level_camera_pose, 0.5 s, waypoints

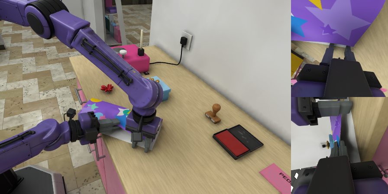R -74 479 468, 86 20 47, -9 97 -24, 5. L 19 503 398, -1 100 -3, 94 0 -35, 34. Camera 517, 4 60 80, 100 -7 0
R481620367586520547491597476005 L505626350499600497594500465034

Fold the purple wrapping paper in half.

R480623363584520551492597475000
